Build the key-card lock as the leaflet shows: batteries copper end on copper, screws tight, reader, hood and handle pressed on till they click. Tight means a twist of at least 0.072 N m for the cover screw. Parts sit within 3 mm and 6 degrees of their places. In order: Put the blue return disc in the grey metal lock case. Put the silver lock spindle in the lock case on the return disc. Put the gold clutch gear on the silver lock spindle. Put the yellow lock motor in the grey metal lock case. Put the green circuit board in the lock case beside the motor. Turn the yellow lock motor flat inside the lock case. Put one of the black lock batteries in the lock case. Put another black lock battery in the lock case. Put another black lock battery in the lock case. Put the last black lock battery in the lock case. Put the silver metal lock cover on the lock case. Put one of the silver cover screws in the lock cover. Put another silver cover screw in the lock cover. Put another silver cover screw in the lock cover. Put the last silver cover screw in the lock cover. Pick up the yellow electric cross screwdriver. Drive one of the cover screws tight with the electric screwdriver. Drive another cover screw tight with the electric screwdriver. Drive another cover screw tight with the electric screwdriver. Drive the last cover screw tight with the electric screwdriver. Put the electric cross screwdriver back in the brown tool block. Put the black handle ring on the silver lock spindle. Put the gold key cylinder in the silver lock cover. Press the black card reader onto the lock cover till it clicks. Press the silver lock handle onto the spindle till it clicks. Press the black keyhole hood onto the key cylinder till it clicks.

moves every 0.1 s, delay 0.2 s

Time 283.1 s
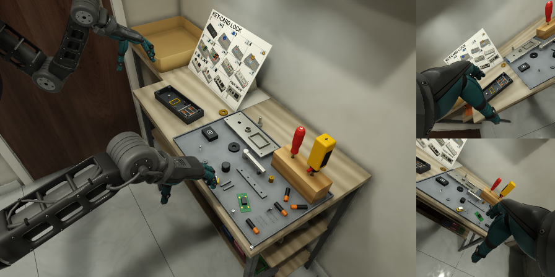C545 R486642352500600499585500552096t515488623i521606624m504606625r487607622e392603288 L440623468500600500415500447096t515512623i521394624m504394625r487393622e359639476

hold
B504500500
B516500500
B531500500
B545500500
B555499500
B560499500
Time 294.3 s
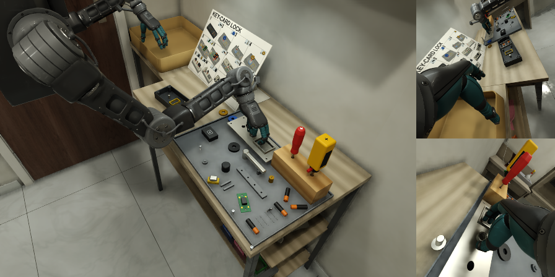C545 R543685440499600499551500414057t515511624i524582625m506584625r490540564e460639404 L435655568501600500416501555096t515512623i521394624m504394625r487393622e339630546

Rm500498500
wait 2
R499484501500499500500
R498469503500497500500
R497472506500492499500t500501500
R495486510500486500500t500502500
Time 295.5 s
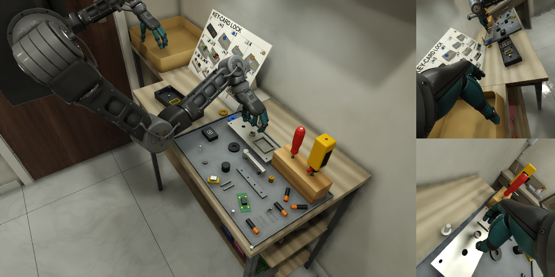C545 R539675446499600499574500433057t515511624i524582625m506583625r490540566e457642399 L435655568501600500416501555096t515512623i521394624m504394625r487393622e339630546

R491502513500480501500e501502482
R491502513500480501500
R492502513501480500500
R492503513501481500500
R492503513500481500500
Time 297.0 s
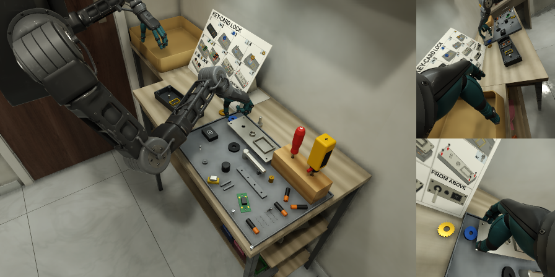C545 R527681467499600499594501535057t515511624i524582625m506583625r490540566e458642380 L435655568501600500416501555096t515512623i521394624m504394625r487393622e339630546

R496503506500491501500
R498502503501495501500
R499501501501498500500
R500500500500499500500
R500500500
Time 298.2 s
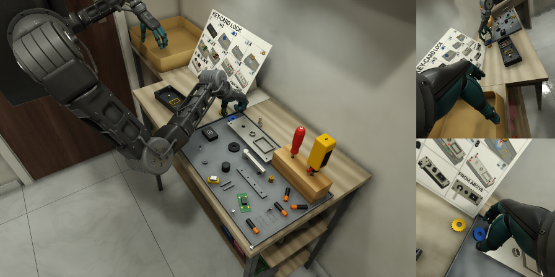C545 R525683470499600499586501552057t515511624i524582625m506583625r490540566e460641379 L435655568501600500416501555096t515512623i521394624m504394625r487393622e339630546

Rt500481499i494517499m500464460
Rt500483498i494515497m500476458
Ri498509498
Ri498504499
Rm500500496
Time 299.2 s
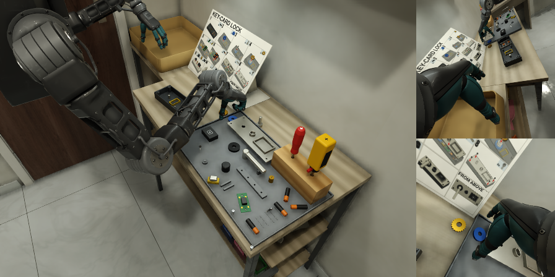C545 R525685470499600499586501552051t515502624i515593625m506544574r490540566e460641379 L435655568501600500416501555096t515512623i521394624m504394625r487393622e339630546

R501510500t501511484i501487482
R500510499t501508487i501491485
R501512499t500504492
R501515499t499502499i500499501
R500514500t500507498i501495499m500500498r500500498
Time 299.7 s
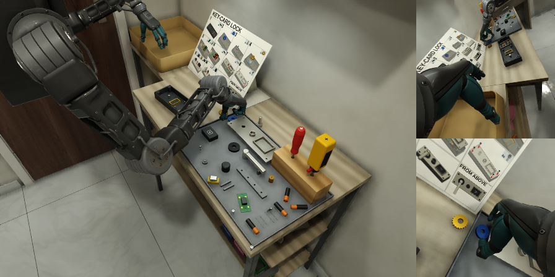C545 R525689470499600499586501552031t516515608i516578608m506544574r490540566e459642379 L435655568501600500416501555096t515512623i521394624m504394625r487393622e339630546

R499508501t500502500i500498499m500500499r500501500
R500504500500501499500t500506498i500494497m500500498r500500498
R500501500t500497499i499503500m500500501r500500501
R500500500500500500500
hold
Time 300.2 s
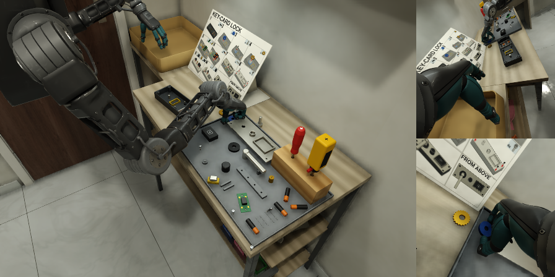C545 R525694470500600499586501551023t516520607i517573606m506544573r490540565e458642379 L435655568501600500416501555096t515512623i521394624m504394625r487393622e339630546

R500500500t500499500
hold
Rt500505500i500495501
hold
Ri501495500
Rt501503500i501495500
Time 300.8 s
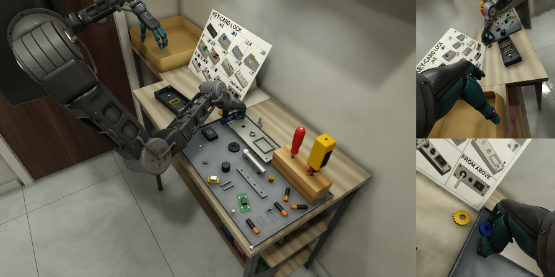C545 R525694470499600499586501551023t516520607i516574608m506544574r490540566e458642379 L435655568501600500416501555096t515512623i521394624m504394625r487393622e339630546

Ri501495500
Rt501500500i500499500
Rt500501499i501496498m500500499r500500499
R500500500t500507498i501492496m500500497r500500497
R500499501t500511497i502488495
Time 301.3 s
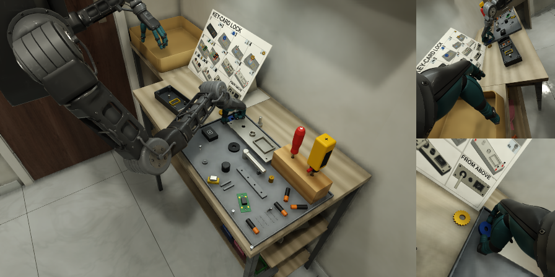C545 R525694470499600499586501551020t517522607i517570608m506544574r490540566e458642380 L435655568501600500416501555096t515512623i521394624m504394625r487393622e339630546

R499497502m501500497r500500497
R498494503t501513495i502487495m501500497r500500497
R499490502m500500497
R500484500m500500497r500500497
R501479500m500500497
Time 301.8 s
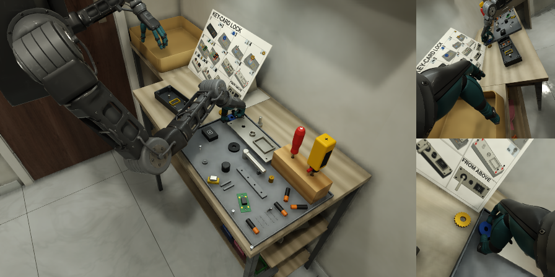C545 R525690471499600499586501551019t517523607i517569608m506544568r490540561e458642380 L435655568501600500416501555096t515512623i521394624m504394625r487393622e339630546

R500479500m500500497r500501497
R500485500
R500491500m500501497r500501498
hold
hold
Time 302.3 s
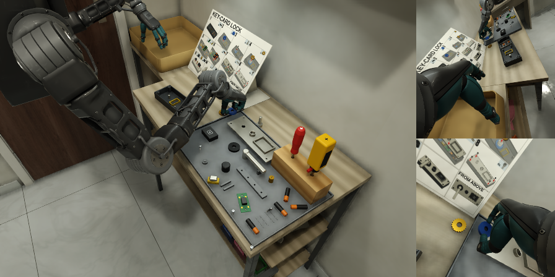C545 R525682471500600499586501551019t518523607i517569608m506544564r490542557e460641379 L435655568501600500416501555096t515512623i521394624m504394625r487393622e339630546

R500500500t499513495r500501499
hold
hold
hold
hold
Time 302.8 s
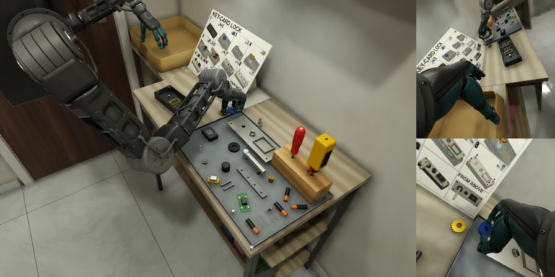C545 R525682471499600499586501551019t516523607i517569608m506545563r490543556e460641379 L435655568501600500416501555096t515512623i521394624m504394625r487393622e339630546

R488497507500492500500
R475494513500485500500
R469493516499482500500
R470494516499481500500
R471493517500481500500
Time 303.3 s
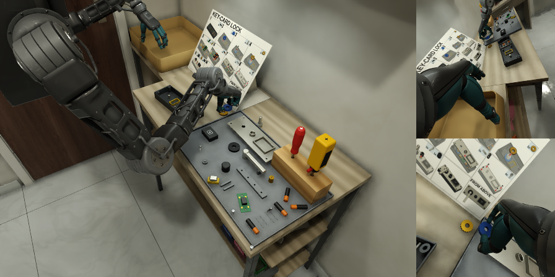C545 R517680475500600498576501565019t516523607i517569608m506545563r490543556e460641378 L435655568501600500416501555096t515512623i521394624m504394625r487393622e339630546

R470494517500481500500
R470496517500481500500
R470497516500481501500
R470498516500481501500
R471499516500482500500
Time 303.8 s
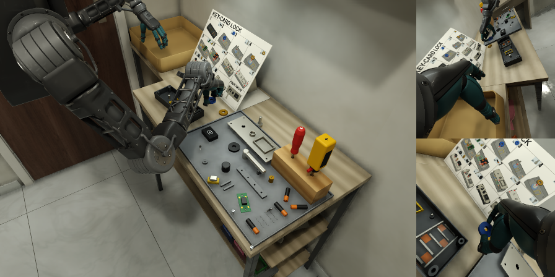C545 R501678484500600498549501587019t516523607i517569608m506545563r490543556e462640379 L435655568501600500416501555096t515512623i521394624m504394625r487393622e339630546

R470500517500482500500
R470501517500481500500
R470501517500481500500
R471502516500481501500
R470504516500482501500
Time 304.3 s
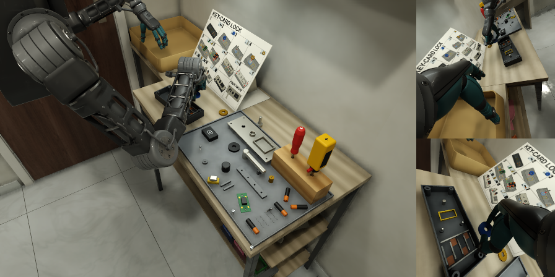C545 R484678494501600498513502599019t516523607i517569608m506545563r490543556e463639383 L435655568501600500416501555096t515512623i521394624m504394625r487393622e339630546

R470505516500482500500
R470506516500481500500
R471507516500481500500
R471508516500482500500
R471508516500482500500
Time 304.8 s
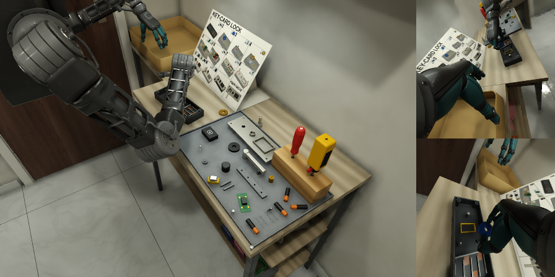C545 R468681503502600498479502598019t516523607i517569608m506545563r490543556e464639391 L435655568501600500416501555096t515512623i521394624m504394625r487393622e339630546

R476506513500485500500
R483505509500489500500
R490503505500494500500
R494502503500497500500
R498501501500498500500
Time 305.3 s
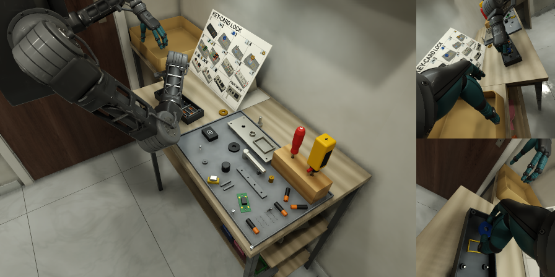C545 R459684508502600499460502592019t516523607i517569608m506545563r490543556e464638399 L435655568501600500416501555096t515512623i521394624m504394625r487393622e339630546

hold
R500500500
hold
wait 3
R500504501499500502500
R500508501498500504500
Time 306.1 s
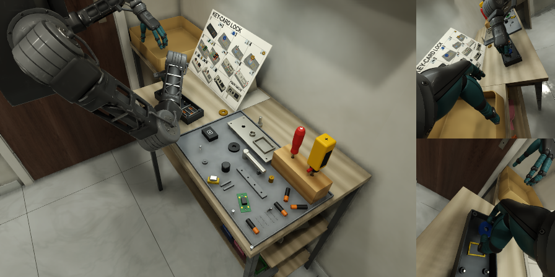C545 R458684508502600499458502591019t516523607i517569608m506545563r490543556e464638399 L435655568501600500416501555096t515512623i521394624m504394625r487393622e339630546

R500510501498500504500
R499510500498500504500
R499509500
R500508500
R500506500
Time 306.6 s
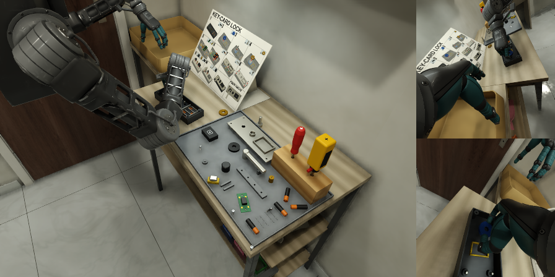C545 R457688508496600496458502591019t516523607i517569608m506545563r490543556e463638401 L435655568501600500416501555096t515512623i521394624m504394625r487393622e339630546

hold
hold
Rt501510497i502489496
R501500499t500503499i500496499
R501500498t500499500i500501500
Rt500496500i500503500
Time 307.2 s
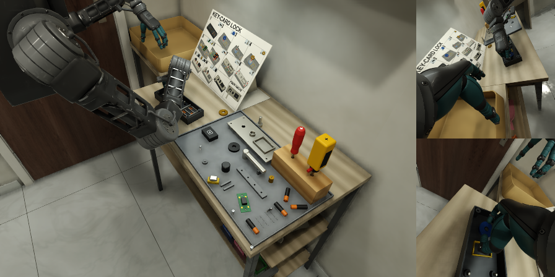C545 R458690508496600496458502591019t516523607i517569608m506545563r490543556e462638401 L435655568501600500416501555096t515512623i521394624m504394625r487393622e339630546

R501501498t498494501i499505500
Rt499495500i499508499m500499505r500498504
Rt500497500i499506499m500498507r500499505
Ri500502499m500499507r500500507
Rm500500506r500499506
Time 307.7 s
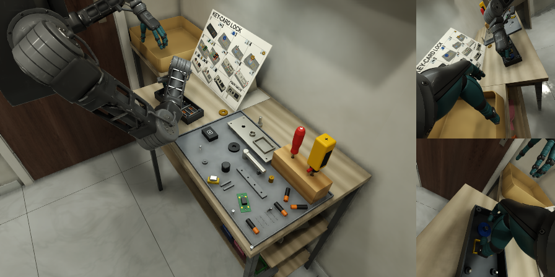C545 R458690508496600496458502591029t515517607i516578607m506543569r490541560e462638401 L435655568501600500416501555096t515512623i521394624m504394625r487393622e339630546

R500497500r500499505
R501483499
R505469497500502500500m500500501
R519468491500507500500m500500501
R532476485500512500500
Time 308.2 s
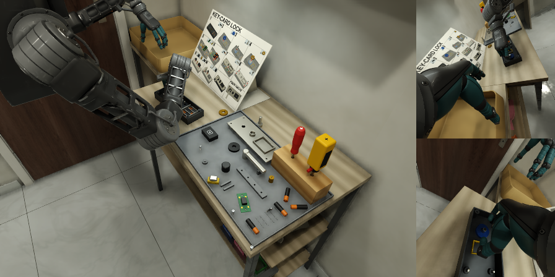C545 R459684507496600496459502591029t516516607i516577607m506543573r490540566e464637400 L435655568501600500416501555096t515512623i521394624m504394625r487393622e339630546

R541483480500515499500
R544485479500516499500
R546487478500517500500
R547489478500517500500
R547491477500517499500
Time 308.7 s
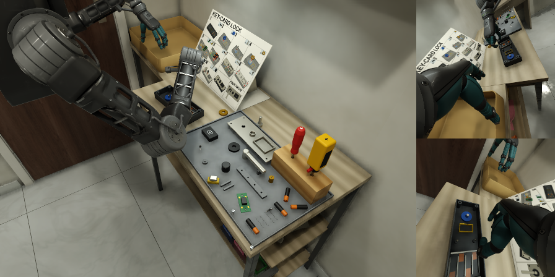C545 R479674498496600497484502599029t516516607i516577607m506543574r490540566e469635389 L435655568501600500416501555096t515512623i521394624m504394625r487393622e339630546

R547492477500517499500
R547493478500517499500
R547494478500517499500
R547496477500518499500
R548498477500518499500
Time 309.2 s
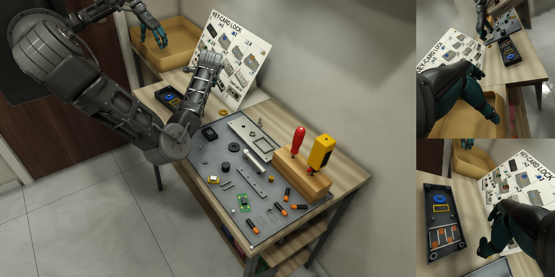C545 R504669486497600499516502599029t516516607i516577607m506543574r490540566e473632379 L435655568501600500416501555096t515512623i521394624m504394625r487393622e339630546

R548500477500518499500
R548501478500517498500
R547503477500517498500
R547504477500517499500
R548505477499518499500
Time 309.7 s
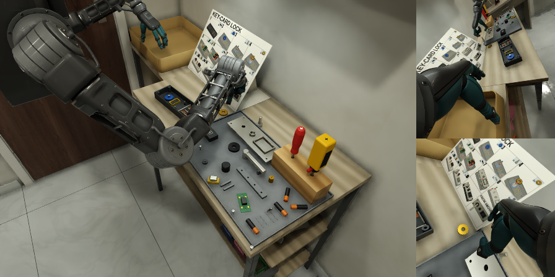C545 R529669473498600500546501589029t516516607i516577607m506543574r490540566e475630375 L435655568501600500416501555096t515512623i521394624m504394625r487393622e339630546

R546506478499517499500
R535506483500513499500
R524504489500509499500
R513502494500505499500
R507501497500503499500
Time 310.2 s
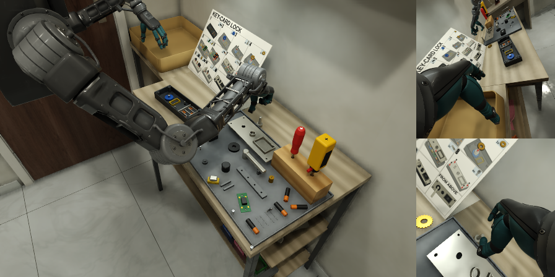C545 R550672463499600499568501573029t516516607i516577607m506543574r490540566e477628376 L435655568501600500416501555096t515512623i521394624m504394625r487393622e339630546

R503501498
hold
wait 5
Rt501500501i500501503m500500501
Rt502496508i500507511m499501512
Rt502486515i502517516m498514534
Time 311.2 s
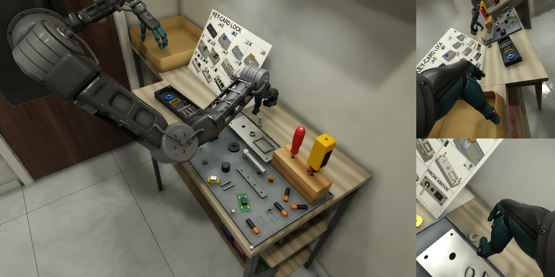C545 R552672462500600499569501572029t516516607i516578608m506543574r490540566e477628377 L435655568501600500416501555096t515512623i521394624m504394625r487393622e339630546

Rt498477514i504523512m499537545
Rt499477507i507518505m501557535
Rt499487501m502546516
Rt499494499i504503500m501527502
hold
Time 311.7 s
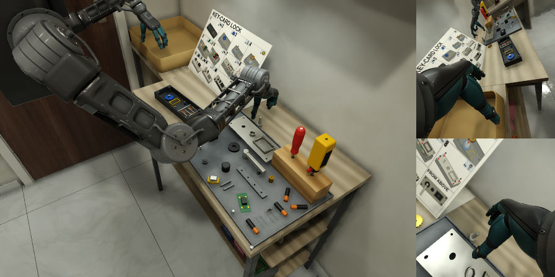C545 R552672462500600499569501572096t516490624i522605624m506596626r490540566e477628377 L435655568501600500416501555096t515512623i521394624m504394625r487393622e339630546

hold
hold
R500503500t500515501i500489501m500489500
R500507500t500517501i500488501m500487500
R500509501t500514500i500487500m500488500
R500508501t500512500i500489500m500488500
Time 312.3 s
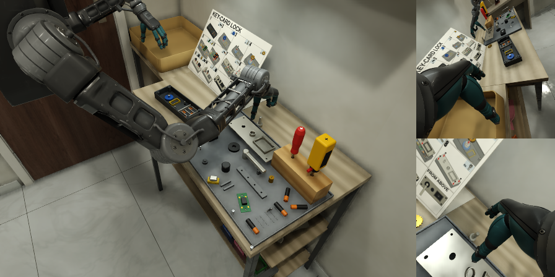C545 R552673462500600499570501572087t515496624i524598626m506599625r490540566e477628377 L435655568501600500416501555096t515512623i521394624m504394625r487393622e339630546

R500508500t500515500i500488500m500488500
R499509500t500514500i500488500m500488500
R499509500t500511500i500488500m500488500
R500509500t500509500i500488500m500488500
R501511500t500501500i500496500m500495500
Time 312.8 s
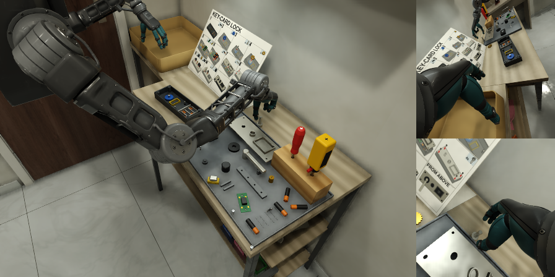C545 R551678463500600499569501572043t515519624i524577625m506578625r490540566e476629378 L435655568501600500416501555096t515512623i521394624m504394625r487393622e339630546

R500514500t500503499i500498499m500498499r500500499
R499511500t500502500i500496500m500496500r500500501
R500505500r500500501
R501501501t500499500i500499500m500499500
Rt500505499i499498499m500498499r500500499
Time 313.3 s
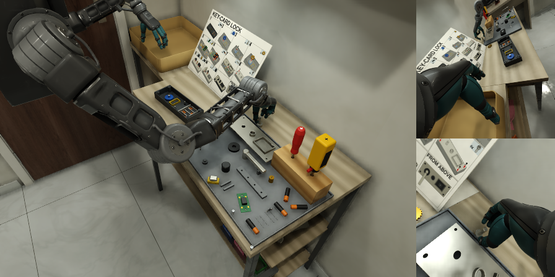C545 R551683462499600499570501572030t515524624i524570625m506570625r490540566e475630379 L435655568501600500416501555096t515512623i521394624m504394625r487393622e339630546

Rt500502500i500499500m500499500
Rt500503500i500498500m500498500
Rt500501501i500498501m500497501
Rt500503500i500496500m500496500r500500501
Rt500503500i500495500m500496500
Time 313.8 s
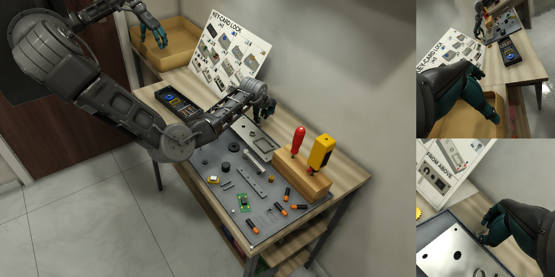C545 R551684463500600499570501572024t515528624i524567625m506566625r490540565e475630379 L435655568501600500416501555096t515512623i521394624m504394625r487393622e339630546

Rt500504500i500495500m500495500
Ri500495500m500496500
Rt500503500i500495500m500495500
Rt500504500i500495500m500495500
Rt500504500i500495500m500495500
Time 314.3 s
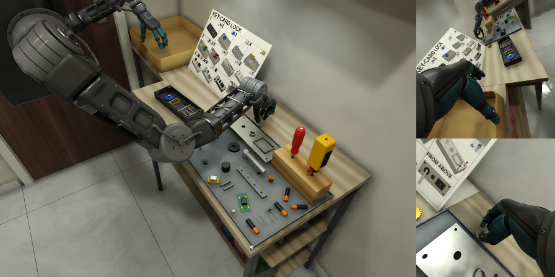C545 R551684463500600499570501572012t515532624i524559625m506559625r490540566e475630379 L435655568501600500416501555096t515512623i521394624m504394625r487393622e339630546

Rt500504500i500494500m500495500
Rt499500500i500497500m500495500
Rt500504499i499498499m500499499r500500499
Rt501510497i499496498m500498498r500500497
Rt502516494i498494497m500496496
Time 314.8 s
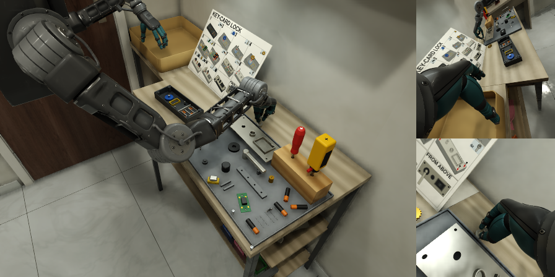C545 R551683463500600499570501572005t515534625i524554626m506554626r490540566e475630379 L435655568501600500416501555096t515512623i521394624m504394625r487393622e339630546

Rt501514495m500494497r500500497
Ri498492497m500493497r500500497
R500499500r500500497
R500495500r500500497
R500489500r500501497
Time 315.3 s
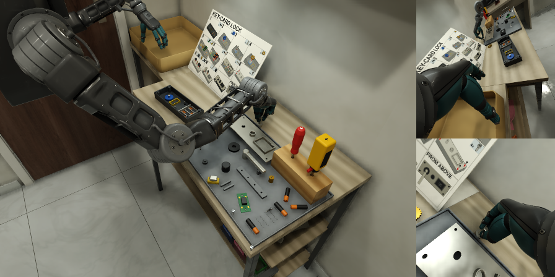C545 R551684463500600499569501572002t515537624i524554625m506555625r490540561e475630379 L435655568501600500416501555096t515512623i521394624m504394625r487393622e339630546

R500479500
R500474499r500501497
R501478500
R500487500
R499494500r500501499
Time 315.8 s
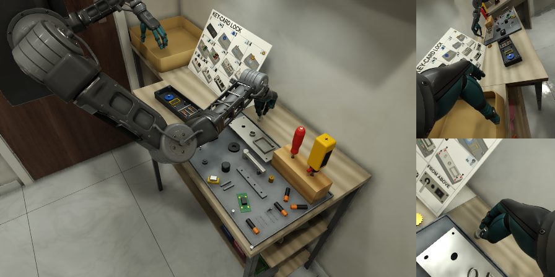C545 R552673463500600499570501572002t515537624i524554625m506555625r490542556e477628377 L435655568501600500416501555096t515512623i521394624m504394625r487393622e339630546

R500497500
hold
hold
hold
hold
hold
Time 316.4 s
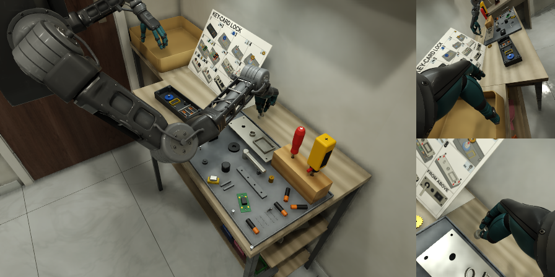C545 R551672463500600499569501572002t515537624i524554625m506555625r490543556e477628377 L435655568501600500416501555096t515512623i521394624m504394625r487393622e339630546

R479495510500499500500
R458490520500498500500e492507494
R447489525501498500500
R449489525501498500500
R449490525500498500500
R449492525500497500500
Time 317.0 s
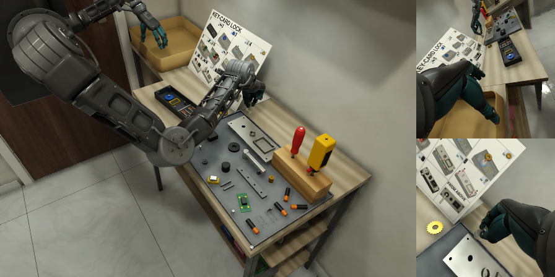C545 R535669471500600500568500573002t515537624i524554625m506555625r490543556e473631375 L435655568501600500416501555096t515512623i521394624m504394625r487393622e339630546

R448494525
R448496525501497500500
R448498525
R449500525500497500500
R449501525500497501500
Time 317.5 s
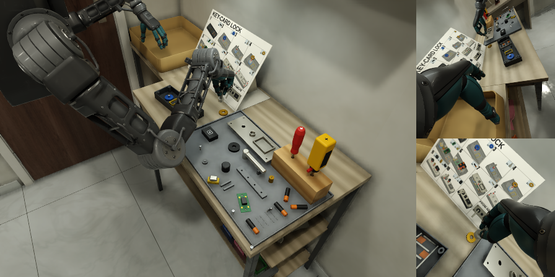C545 R508665484501600501564499577002t515537624i524554625m506555625r490543556e466637381 L435655568501600500416501555096t515512623i521394624m504394625r487393622e339630546

R449502525501497500500
R449505525501498500500t502512496i498493497m499492496
R448507525500498500500e484508519
R449509525500497500500
R452510524
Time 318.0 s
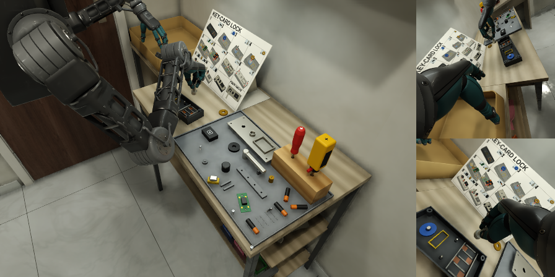C545 R481667497501600501561498579002t516537624i524554625m506554625r490543556e457643391 L435655568501600500416501555096t515512623i521394624m504394625r487393622e339630546

R458509520501498500500
R467507515
R480505509
R489502505500499500500
R496501502
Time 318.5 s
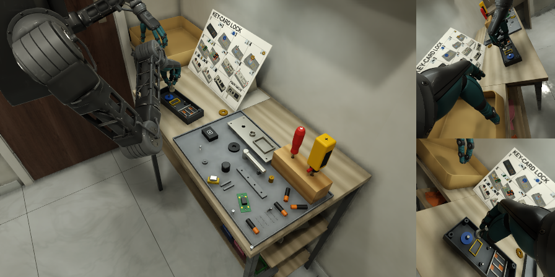C545 R459672508501600502558498581002t516537624i524554625m506554625r490543556e449646399 L435655568501600500416501555096t515512623i521394624m504394625r487393622e339630546

R498500501
hold
R500500500t500512496m500494497
hold
hold
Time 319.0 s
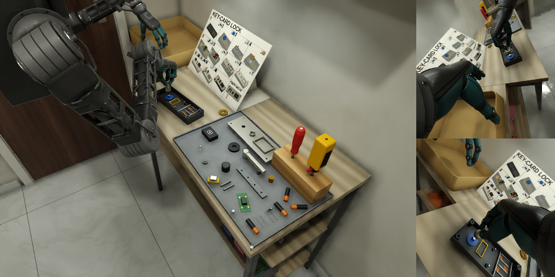C545 R457672509501600502558498582002t516537624i524554625m506554625r490543556e449646399 L435655568501600500416501555096t515512623i521394624m504394625r487393622e339630546

hold
R500505500
R500510499
R499513498500500499500
R499513499
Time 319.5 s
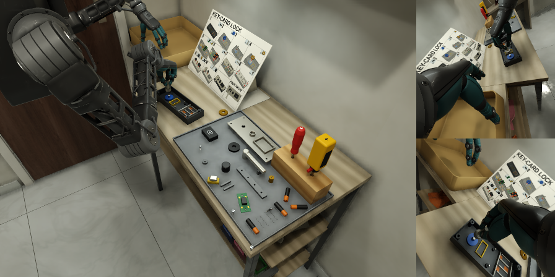C545 R458673509501600502558498582002t516537624i524554625m506554625r490543556e448646399 L435655568501600500416501555096t515512623i521394624m504394625r487393622e339630546

R500512499
R501510500
R501507500
R500504500
hold
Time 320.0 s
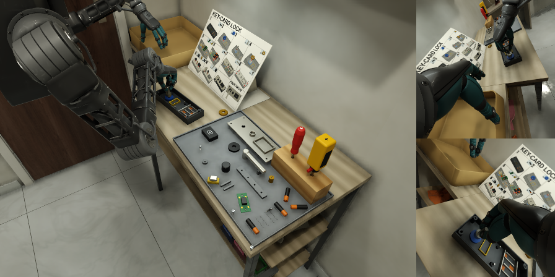C545 R458680508502600502558497582002t516537624i524554625m506554625r490543556e447647397 L435655568501600500416501555096t515512623i521394624m504394625r487393622e339630546

hold
hold
Rt500506498i499497499m500497498
R500500500t500499500i500499500m500499500
Rt500498500i500502500m500502500
Rt500497500i500503500m500503500
